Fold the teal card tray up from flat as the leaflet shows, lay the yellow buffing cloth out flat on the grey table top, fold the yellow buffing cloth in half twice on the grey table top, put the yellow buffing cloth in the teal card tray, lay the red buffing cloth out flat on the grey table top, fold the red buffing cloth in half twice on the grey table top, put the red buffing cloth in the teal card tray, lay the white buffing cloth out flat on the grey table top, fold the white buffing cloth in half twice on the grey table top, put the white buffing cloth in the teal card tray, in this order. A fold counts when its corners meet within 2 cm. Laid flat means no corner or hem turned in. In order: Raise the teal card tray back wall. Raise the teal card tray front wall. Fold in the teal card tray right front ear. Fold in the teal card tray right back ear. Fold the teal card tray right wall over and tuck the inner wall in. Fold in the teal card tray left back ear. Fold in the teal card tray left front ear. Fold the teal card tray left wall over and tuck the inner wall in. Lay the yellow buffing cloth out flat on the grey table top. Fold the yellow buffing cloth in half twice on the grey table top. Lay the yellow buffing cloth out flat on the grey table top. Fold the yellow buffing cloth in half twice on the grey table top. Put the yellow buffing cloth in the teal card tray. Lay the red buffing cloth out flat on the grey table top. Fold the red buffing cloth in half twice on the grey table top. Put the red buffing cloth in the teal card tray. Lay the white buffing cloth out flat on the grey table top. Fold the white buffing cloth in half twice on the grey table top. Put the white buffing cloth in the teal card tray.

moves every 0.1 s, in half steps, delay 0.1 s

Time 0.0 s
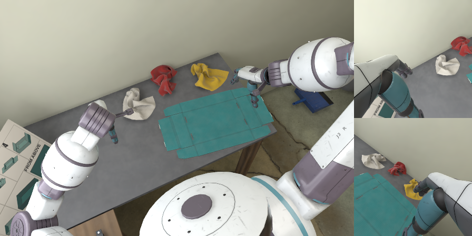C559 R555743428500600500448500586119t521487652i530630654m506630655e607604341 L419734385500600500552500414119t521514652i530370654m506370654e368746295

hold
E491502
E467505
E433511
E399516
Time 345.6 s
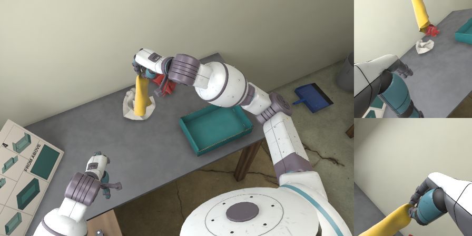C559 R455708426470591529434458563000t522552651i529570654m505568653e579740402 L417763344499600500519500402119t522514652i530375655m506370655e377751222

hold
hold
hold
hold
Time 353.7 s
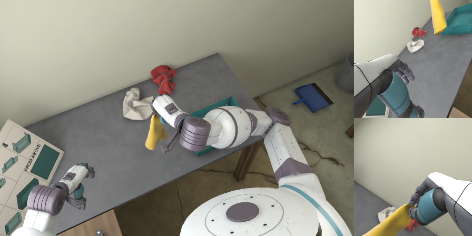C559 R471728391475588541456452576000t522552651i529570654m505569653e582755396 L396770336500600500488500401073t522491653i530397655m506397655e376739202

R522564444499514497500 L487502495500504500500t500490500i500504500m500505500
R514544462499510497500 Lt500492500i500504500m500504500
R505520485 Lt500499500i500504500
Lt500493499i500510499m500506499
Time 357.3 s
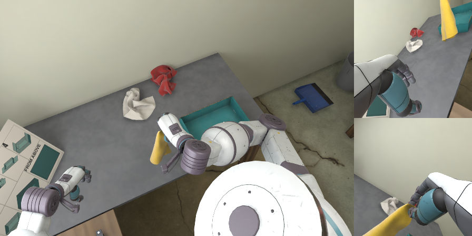C559 R474739382480589542462454580000t522552651i529570654m505569653e578762392 L394770336500600500485500401050t521477653i530407654m506407654e376738200

E551491
hold
hold
hold
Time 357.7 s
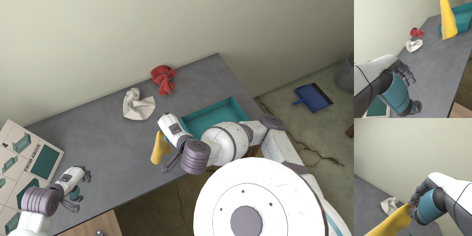C559 R474739382480589542462454580000t522552651i529570654m505569653e578762392 L394770336500600500485500401050t521477653i530407654m506407654e376738200

hold
hold
hold
hold
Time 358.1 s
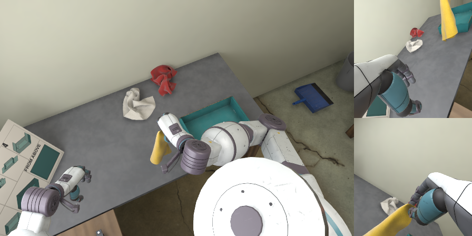C559 R474739382480589542462454580000t522552651i529570654m505569653e578762392 L394770336500600500485500401050t521477653i530407654m506407654e376738200

E498501
E485503
E460508
E427514
E395520
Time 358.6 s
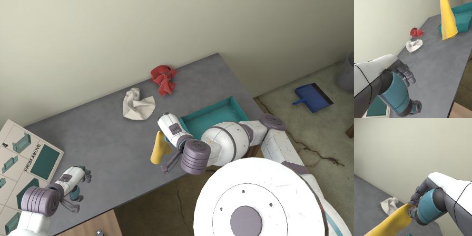C559 R474739382480589542462454580000t522552651i529570654m505569653e578762392 L394770336500600500485500401050t521477653i530407654m506407654e376738200

E369525
E352529
E345530
E349529
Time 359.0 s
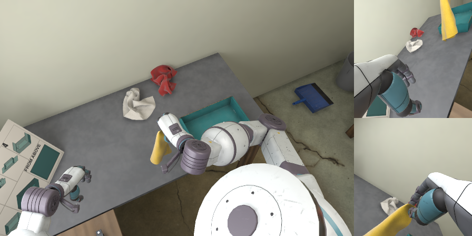C559 R474739382480589542462454580000t522552651i529570654m505569653e578762392 L394770336500600500485500401050t521477653i530407654m506407654e376738200

E364526
E389521
E422515
hold
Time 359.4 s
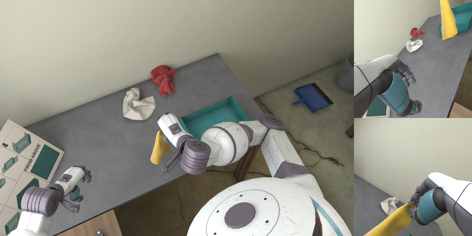C559 R474739382480589542462454580000t522552651i529570654m505569653e578762392 L394770336500600500485500401050t521477653i530407654m506407654e376738200

hold
hold
hold
hold
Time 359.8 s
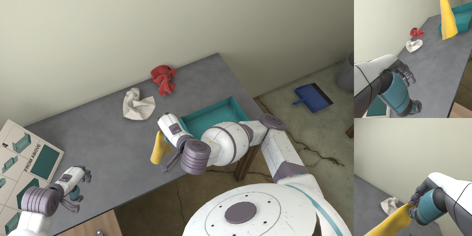C559 R474739382480589542462454580000t522552651i529570654m505569653e578762392 L394770336500600500485500401050t521477653i530407654m506407654e376738200

hold
hold
R495514502e504500497
R489530503496502498500
R485548508495502497500
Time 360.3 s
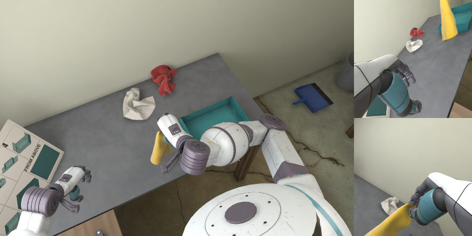C559 R474741382480589542462454580000t522552651i529570654m505569653e579762392 L394770336500600500485500401050t521477653i530407654m506407654e376738200

R479556509493502496500
R475560509493500496500e506520485
R472560510491502495500
R467560511491502495500
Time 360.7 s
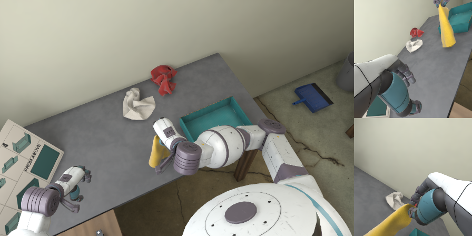C559 R468754384484592536461460583000t522552651i529570654m505569653e579768388 L394770336500600500485500401050t521477653i530407654m506407654e376737200

R461558513490502497500 L500502500
R457554516490504497500e479518489
R456552517490504497500
R456548519490502497500
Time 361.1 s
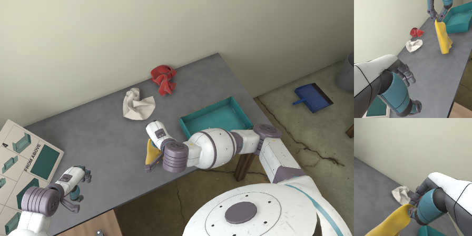C559 R461765387487594531462467586000t522552651i529570654m505569653e576771386 L394770336500600500485500401050t521477653i530407654m506407654e376738200

R456548522490500497500
R454548525493500496500
R453548527493500496500e478506495
R453546524492500498500
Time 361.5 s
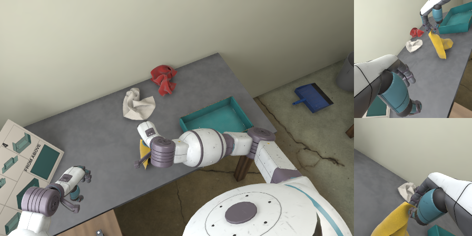C559 R452775391491597525462474589000t522552651i529570654m505569653e570774383 L394770336500600500485500401050t521477653i530407654m506407654e376738200

R453544524492500498500
R454546523492500498500
R454544523494498499500
R452542526492496498500e472500496
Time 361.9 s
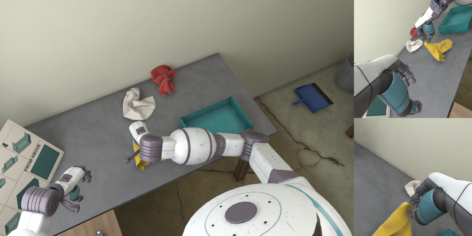C559 R442785396493598518462481590000t522552651i529570654m505569653e564776381 L394770336500600500485500401050t521477653i530407654m506407654e376738200

R449540527492494498500
R447538530490494497500
R447538530490492497500
R446534532490490497500
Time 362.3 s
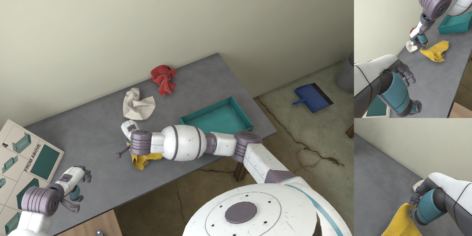C559 R431794402496599511458488590000t522552651i529570654m505568653e557776380 L394770336500600500485500401050t521477653i530407654m506407654e376738200

R445534529490490497500e462486500
R445534529490490497500
R445534529492490498500
R457530525492492498500
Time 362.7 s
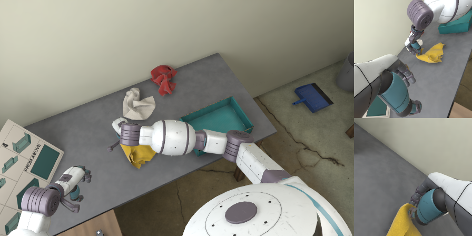C559 R420802407499600504451497587000t522552651i529570654m505568653e548773380 L394770336500600500485500401050t521477653i530407654m506407654e376737200

R468520517
R484508509497498501500
hold
hold
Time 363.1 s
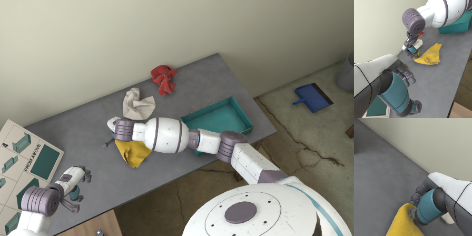C559 R414806410501600500448501586000t522552651i529570654m505568653e542772379 L394770336500600500485500401050t521477653i530407654m506407654e376737200

R502500501502500501500
hold
hold
R500498500500492500500 L509506509500498500500
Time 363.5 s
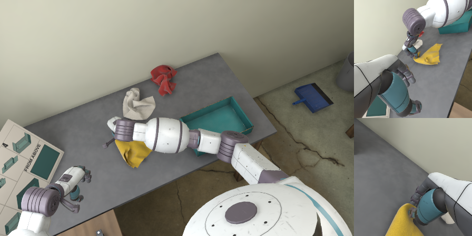C559 R414806410500600500448500586000t522552651i529570654m505568653e542772379 L394770336500600500485500401050t521477653i530407654m506407654e376737200

R499498502500484500500 L517512518500492500500t500499500i500501500m500501500
R500498504500474500500 L528520531500486500500t500496500
R500500504500468500500e524486520 L535522537500482500500t500498500
R502500505500464500500 L537524541500482500500t500498500i500501500
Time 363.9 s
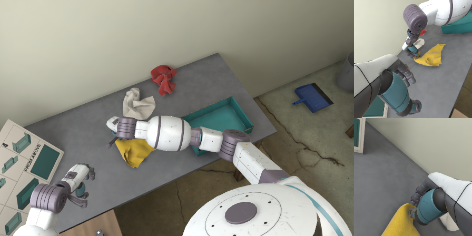C559 R414805411501600501435500576000t522552651i529570654m505568653e545770381 L399774341500600500494500400046t522475653i530408654m506408654e377745206

R500500504499462502500 L537524541502482501500t500495500i500504500m500502500
R500500504499462502500 L538524539500482500500t499500500i501500500m500499500
R502500505499462502500 L536524538499480502500t500497500i500502500m500501500
R500500504497462501500 L536524538501480503500t500502500i500499500
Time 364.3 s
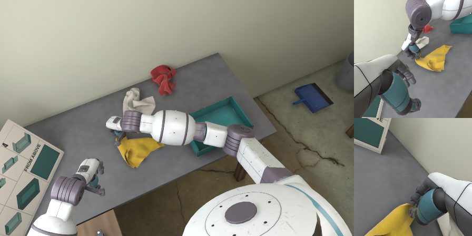C559 R414805412500600501418499558000t522552651i529570654m505568653e549768384 L406778348501600500506499400043t521473653i530410654m506408654e378752214

R500502504498464499500i500484494 L535524540502478501500t500502500
R500500504500464500500 L534520539502478501500
R500500504499462502500t502518493 L534518539501478503500t500501500i500501500m500501500
R499500506497462501500 L534516539501478503500i500501500
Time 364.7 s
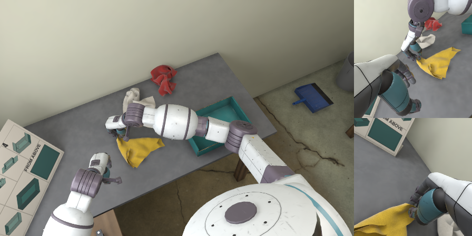C559 R414805413500600501405500531000t522552651i531570654m505568653e551764387 L414783358500600500524500403044t521474653i530409654m506410654e383765229

R498500504497464501500e498478512 L535518540500478500500
R498500504499464502500 L534520539500478500500
R500500504500464500500 L533522540501478503500m500499500
R500500504498462499500 L533520540501478503500t500499500m500500501
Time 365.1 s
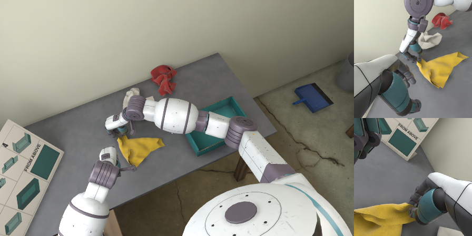C559 R414806413500600501400500508000t522552651i531570654m505568653e550761389 L420787365500600500538500407044t521474653i530410654m506410654e388771238

R500500504498462499500 L534518541502478501500
R500498504500464500500 L533518540502478501500m500501500e531526560
R500498504500464500500 L532518538499478502500
R500500504498464499500 L529518534499482502500
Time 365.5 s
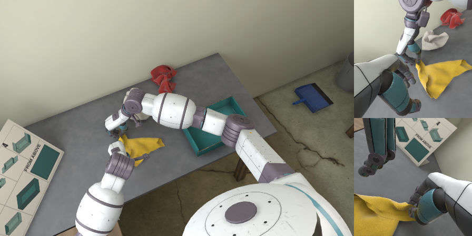C559 R414805414500600501402500480000t522552651i531570654m505568653e547758390 L427791374500600501552501415043t521474653i530410654m506410655e395778251

R500502504498464499500 L525518529502486501500
R499500502500470500500 L515518522502488501500
R499498502500480500500 L509516516500492500500
R500498500500490500500 L510514515500494500500
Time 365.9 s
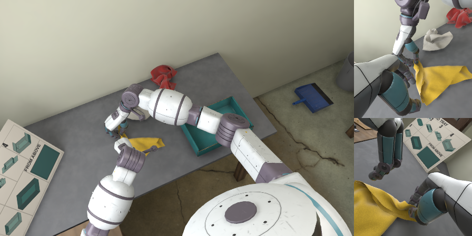C559 R414806415499600501409500458000t522552651i531570654m505568653e541756389 L431794379499600501561501421043t521473653i530410654m506411654e401783260

R500500500 L510514515499494502500
R500500500498500499500 L510514515499494502500
R500500500 L508514514500496500500
L506512510502496501500
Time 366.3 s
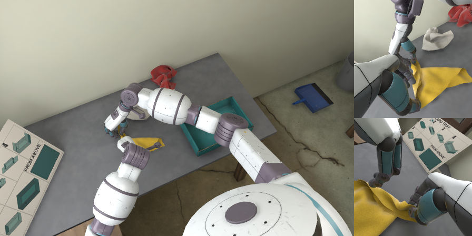C559 R414805415500600500410500455000t522552651i531570654m505568653e539755389 L433797382499600501564501423043t521474653i530410654m506411654e404785264

L505508507502496501500
L504504502500498500500
L502502501
hold
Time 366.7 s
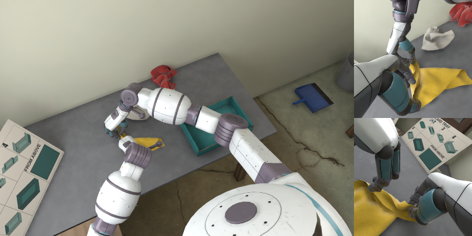C559 R414805415500600500410500456000t522552651i531570654m505568653e539755389 L434799384499600501566501425043t521473653i530410654m506411654e406786265

hold
Le491494500
Le475476500
Le458456502
Le452446504
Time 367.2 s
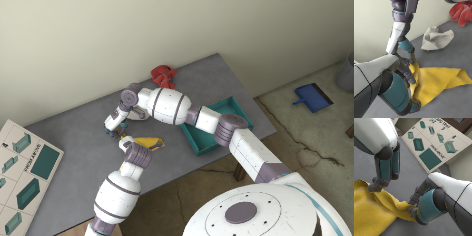C559 R414805415500600500410500456000t522552651i531570654m505568653e539755389 L434799384499600501566502425043t521473653i530410654m506411654e404784265

Le452444504
Le453444506
Le457442508
Le459442508
